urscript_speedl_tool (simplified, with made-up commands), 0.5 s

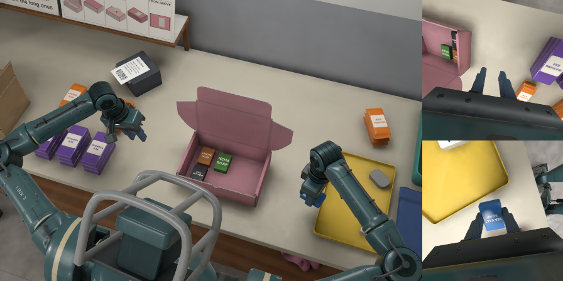R 251 1206 623, 1 100 0, -60 1 -80, 41. L -250 1155 799, 27 96 5, -91 24 32, 28. Base. Camera 1305, -2 83 56, 100 3 0

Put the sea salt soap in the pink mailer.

right: speedl(in_tool([-0.246, 0.073, -0.025, -0.01, 0.00, 1.13]), a=5)
right: rq_move(170)
left: speedl(in_tool([0.000, 0.000, 0.000, 0.00, 0.00, 0.00]), a=5)
left: rq_move(190)
set_base([0.000, 0.000, 0.000])
